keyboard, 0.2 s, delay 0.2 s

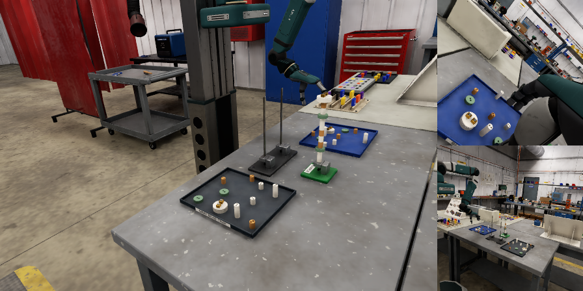R 358 338 1101, 19 97 -14, 72 -23 -66, 71, tips 15 5 125, 21 91 126, 4 93 125. Base. Camera 473, -3 42 91, 100 8 0

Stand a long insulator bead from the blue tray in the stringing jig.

> d12 f10 s18 i3 e1 j3 x27 thumb 0 4 1 index 0 -8 1 middle 0 -6 0
